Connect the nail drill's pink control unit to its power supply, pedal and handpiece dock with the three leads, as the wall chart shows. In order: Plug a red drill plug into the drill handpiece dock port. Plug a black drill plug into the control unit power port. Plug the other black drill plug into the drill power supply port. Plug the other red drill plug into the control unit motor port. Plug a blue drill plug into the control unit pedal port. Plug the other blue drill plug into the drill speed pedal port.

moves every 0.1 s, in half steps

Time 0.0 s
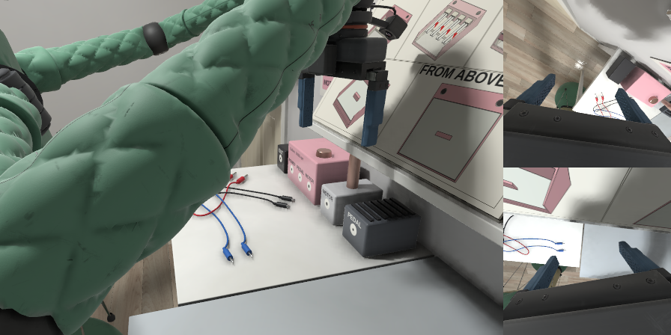C522 R529537373500600500557500418110e456537285 L515523547499600500557501418110e406508598

R496496500 L496496500
B497500495
R498496501 B491499482
L495496496 B483497466
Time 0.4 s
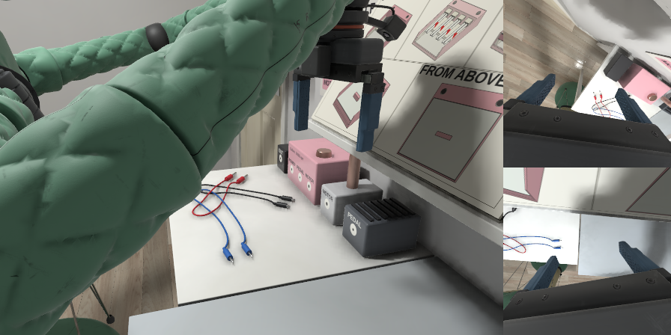C522 R525537365500600500554500416110e451537281 L517523539499600500554500416110e408508595

B475496451
B470496440
B467496434
B468496436
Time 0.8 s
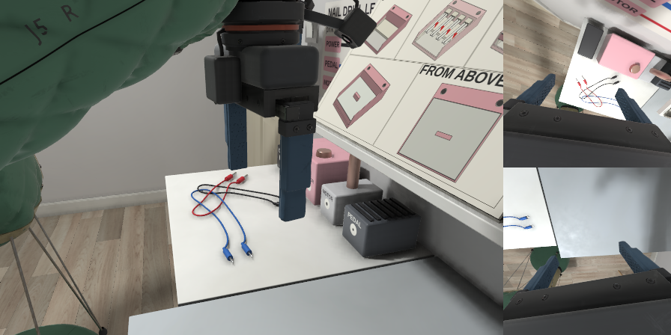C522 R498537322500600501538501408110e413538256 L521522495500600501538501408110e424507573

B469497439
B475497451
B482497464
B492498482
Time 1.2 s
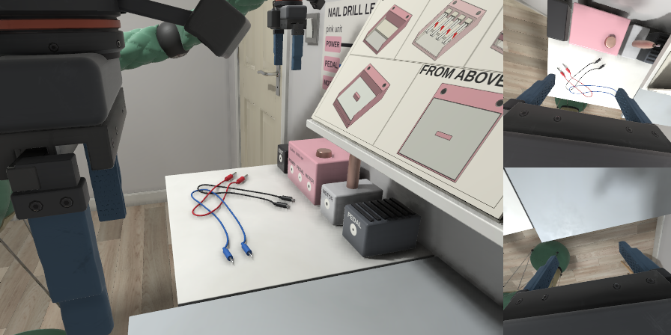C522 R474537297501600501526501404110e378537240 L519522466500600501526501404110e434508552

hold
hold
hold
hold
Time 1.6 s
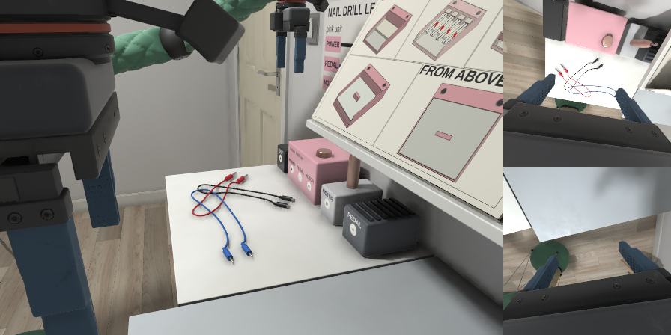C522 R474537297500600500526500403110e375537239 L520523465499600500526501403110e435508550

hold
hold
hold
L490516506501494495460e495494508 B500500500
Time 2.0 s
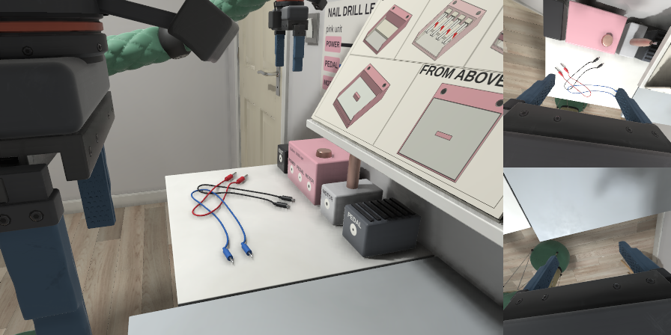C522 R474537296500600500526500403110e375537239 L520523465500600501526501404110e435508550

R497496502 L478536511503484489460e481480527
L464564517506474483460e468470544
L455590526507466477460e468490552
L452600533511462475461
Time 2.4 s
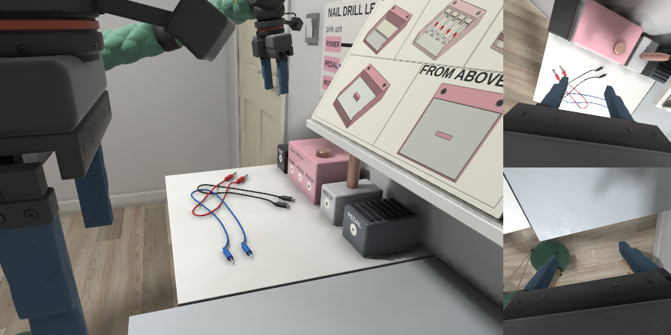C522 R473537296500600501526500403110e375537239 L512540469514599508546501411056e428503561

L451604536514460476500
L451600531516460476500
L446604530518458475500
L445602533519458477500
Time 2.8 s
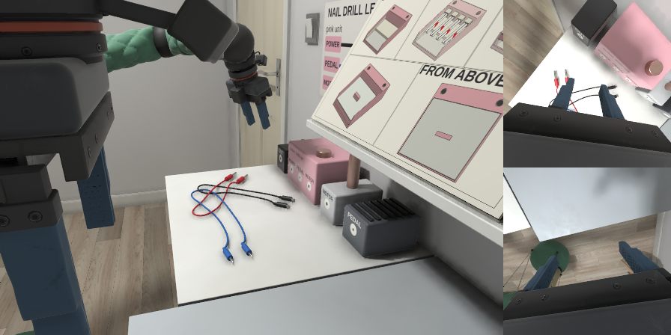C522 R474537296500600500526500403110e375537239 L501563475526593527571500430046e423508569

L446598534519460482500
L451590531520464486500
L457578525519470489500
L467564515514478492500e518502475
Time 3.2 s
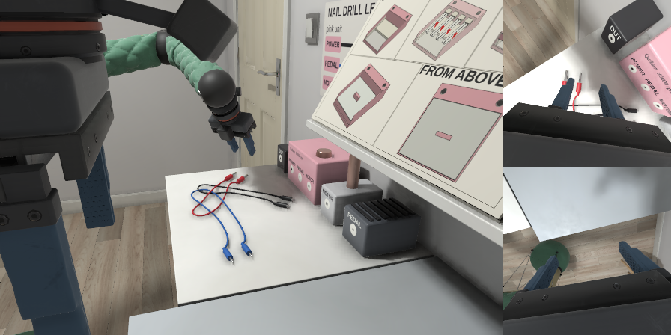C522 R474537296500600500526500403110e375537239 L492582481526585546586501450046e424514569

L477552509509484495500e518482468
L487536505505492497500e515490475
L492528502
L497516502
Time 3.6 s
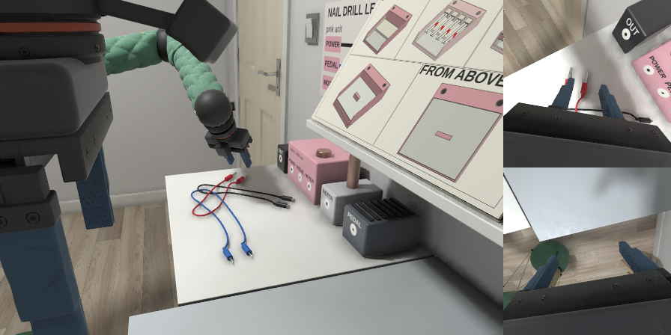C522 R474537296500600500526500403110e375537239 L490590482525583550589500454046e426512566

hold
hold
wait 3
L497496502
hold
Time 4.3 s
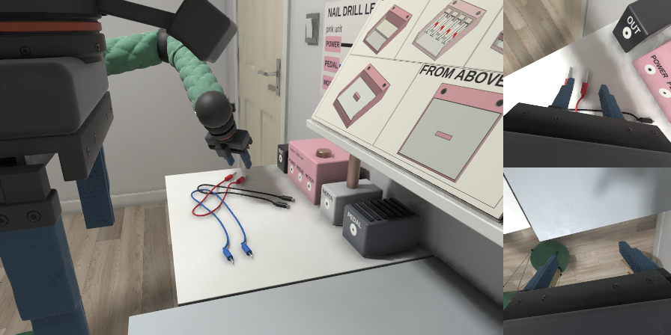C522 R474537296500600500526500403110e375537239 L490590482525583550589501454046e426512566

L496496500
hold
L498496501
hold
L498506501500500500485
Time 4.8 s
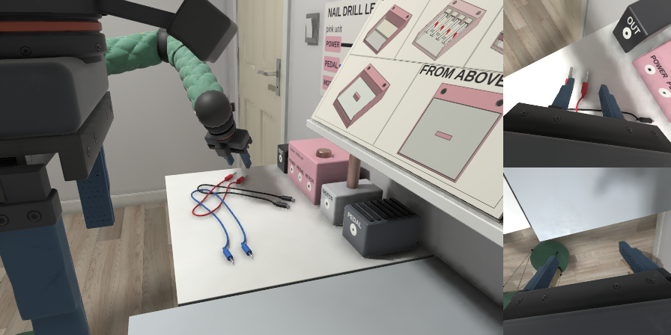C522 R474537296500600500526500403110e375537239 L490590482525583550589501454046e426512566

L497520499
L497530499
L498530501500502500500
L497524502
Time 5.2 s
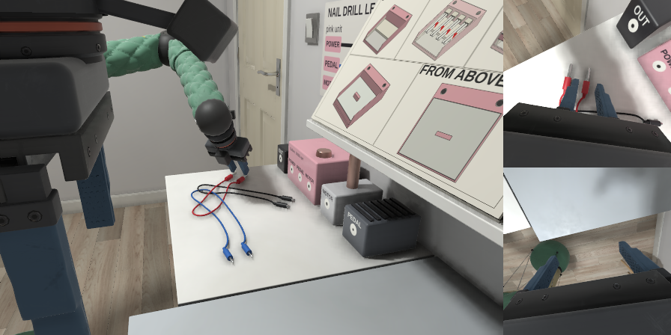C522 R474537296500600500526500403110e375537239 L489596481525583550589501454031e427515566

L496518500
L496514500
L498512501
L498510501
